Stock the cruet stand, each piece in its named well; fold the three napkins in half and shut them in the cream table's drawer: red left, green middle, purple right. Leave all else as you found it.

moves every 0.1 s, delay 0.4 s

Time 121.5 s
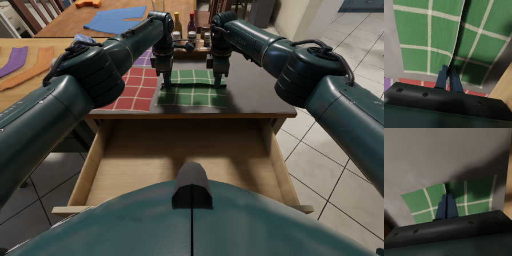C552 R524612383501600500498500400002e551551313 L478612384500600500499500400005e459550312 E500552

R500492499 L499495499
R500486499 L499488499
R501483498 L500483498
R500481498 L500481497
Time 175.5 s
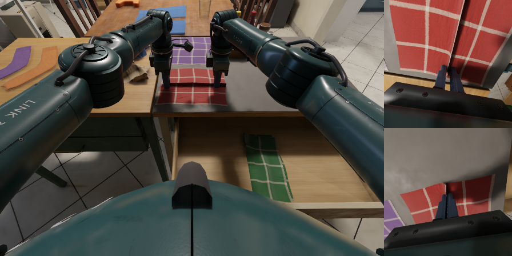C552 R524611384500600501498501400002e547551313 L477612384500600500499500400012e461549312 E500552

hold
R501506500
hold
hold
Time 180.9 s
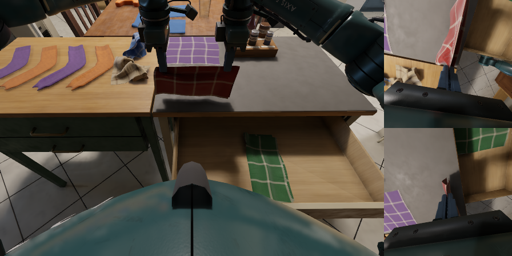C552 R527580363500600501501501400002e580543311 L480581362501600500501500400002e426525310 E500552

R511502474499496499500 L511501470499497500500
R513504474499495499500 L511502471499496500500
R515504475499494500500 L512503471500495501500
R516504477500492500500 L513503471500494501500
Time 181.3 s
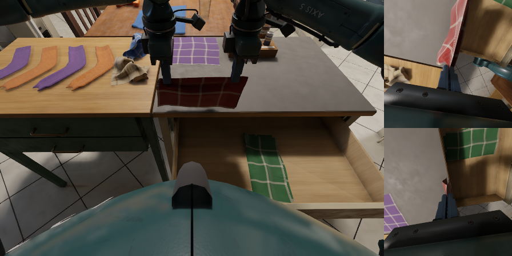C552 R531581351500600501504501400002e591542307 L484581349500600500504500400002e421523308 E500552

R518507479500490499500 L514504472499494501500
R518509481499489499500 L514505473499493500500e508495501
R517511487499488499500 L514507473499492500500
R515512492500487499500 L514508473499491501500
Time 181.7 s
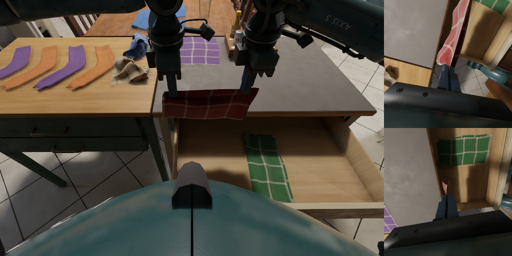C552 R537582340500600501511501401002e600543302 L490582336500600500510500400002e420522307 E500552

R512513497500487499500 L514509474499490501500
R510513500499486499500 L515510475500489501500
R509514502500486499500 L516513476500487501500
R507514504500487499500 L517514478499486501500
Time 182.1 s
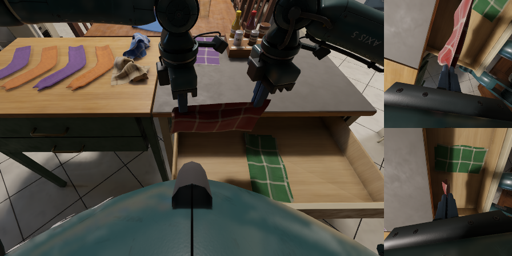C552 R543585332500600501527501404002e608545296 L496584324501600500520500402002e423520308 E500552

R506513505500487499500 L517515479499485501500e521500503
R504512506500486500500 L516515482499485500500e521499503
R503512505500486500500 L517514483499485500500e520502503
R502511506500487500500 L517513485500486500500
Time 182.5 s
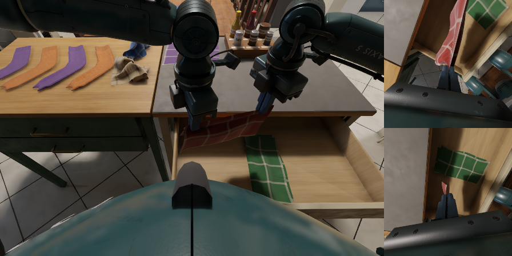C552 R547590331500600501546501411002e612547293 L503588314500600501536501407002e429520309 E500552

R502511506500487500500 L517514486500485500500
R500509506501487500500 L517513487500485500500
R499510506501487500500 L517512489499486500500
R499510506500486500500 L518511490499486500500
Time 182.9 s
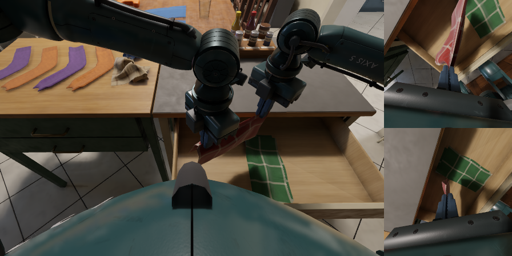C552 R549596333500600500563500422002e612549292 L511594306500600500556500417002e438521311 E500552

R498510506500487500500 L517511490500485500500
R497510505500487500500 L517511490500485500500
R497509505500487499500 L517510492500486500500
R497509505501487499500 L517510493500486500500
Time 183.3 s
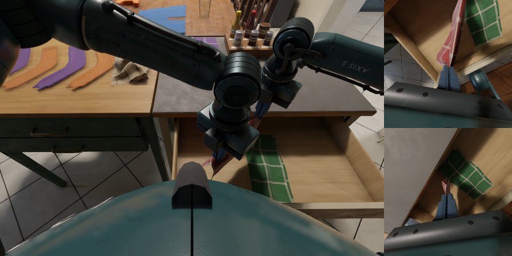C552 R549600335500600501577501436002e611551293 L518599301500600500573500431002e447522311 E500552

R496509504501487500500 L516510494500485499500e519502497
R495509503500487500500 L516510494500485499500
R493509503500487500500 L515510494500486500500
R492509502500487500500 L514510495500486500500
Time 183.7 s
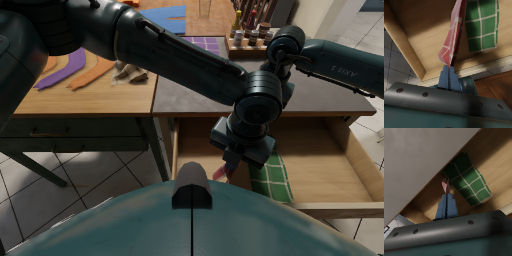C552 R548604338500600500588500453002e609552294 L525604297499600500586501449002e456525311 E500552

R491508502500487500500 L513509496500486500500
R490508502500487500500 L512510497500486500500
R491508501500488500500 L511509498500487500500
R493507501500490500500 L509507498500489499500
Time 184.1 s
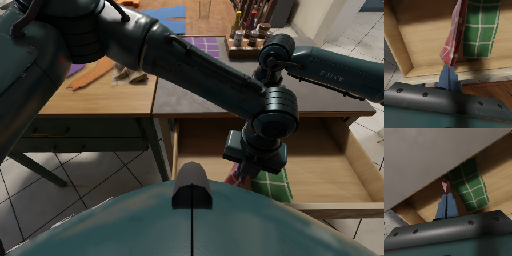C552 R546609339500600501596500472002e607554296 L532609294500600500595500470002e464527310 E500552

R494505501501492500500 L507505498500491499500
R495504501501494500500 L505504499500494500500
L503503499500497500500
hold
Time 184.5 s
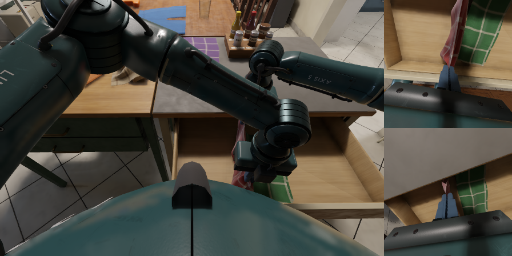C552 R542613340500600500600500491002e604556298 L538613293499600500600501491002e470530308 E500552

hold
hold
hold
hold
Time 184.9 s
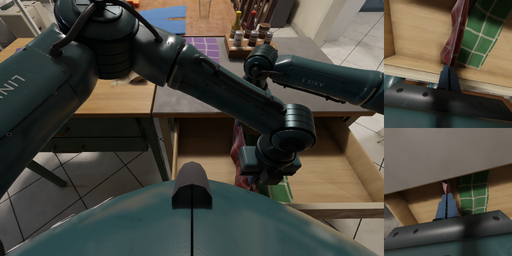C552 R540614340500600501600500500002e603556299 L540615293500600501600500501002e473531308 E500552

hold
hold
R498502501 L498502499
R496505501501500500500 L496505499500500500500
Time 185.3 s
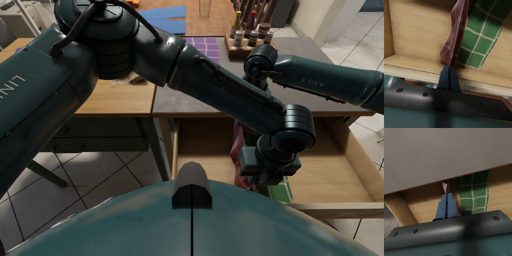C552 R540614340500600501600500500002e603557299 L540615293500600501600500501002e473531308 E500552

R495508501502500500500 L495508499501500500500
R494510500503500499500 L494510499502500499500e496506502
R493511501503500499500 L492511499502501499500e492511504
R491511501503500499500 L490511499502501499500e491510504
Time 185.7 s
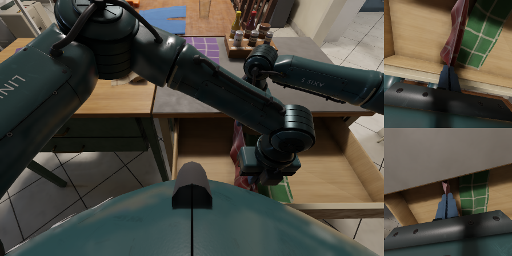C552 R539615340500600501600500500002e602557299 L540615293500600501600500501002e472531308 E500552

R490510501503500498500e491502505 L490511499502500498500
R489510500502500498500 L489510498502500498500
R489508501502500498500 L488508499501500498500
R488508501503500497500 L487508499501501498500
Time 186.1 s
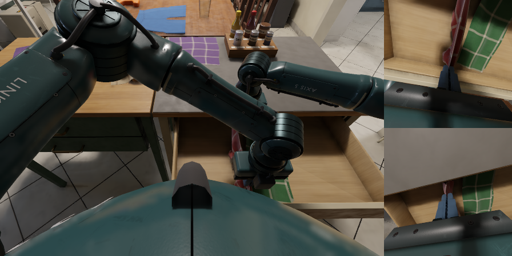C552 R537618340501600504600499500002e601558299 L537619293501600504600499500002e471533309 E500552

R487506501503501497500 L487507499502501497500
R487506500502501497500 L486506499502500497500
R488506500502500497500 L486506499501500497500
R488507501502500497500 L486506499501501497500
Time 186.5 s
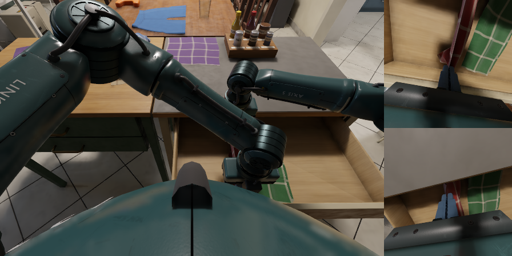C552 R532623340504600507600496500002e596560302 L533623293504600507600496501002e467535310 E500552

R488507501502500497500 L487506499501501497500
R487507500502500497500 L488506498501501497500
R488507501502500497500 L488508498501500497500
R489507501502501497500 L488508499501500496500
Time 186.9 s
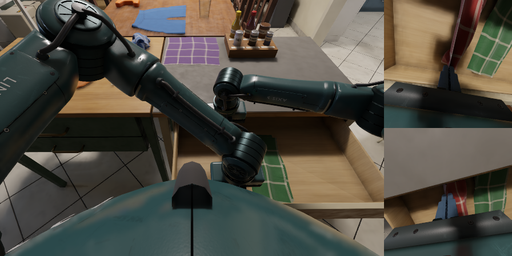C552 R527626340509599510600491499002e590562304 L527626293508599510600492500002e462535311 E500552

R489508501502501497500 L488508499501501496500
R489508501501500496500 L489508498500501497500
R489509501501500496500 L489509499500501497500
R489509501501501497500 L489509499500501496500
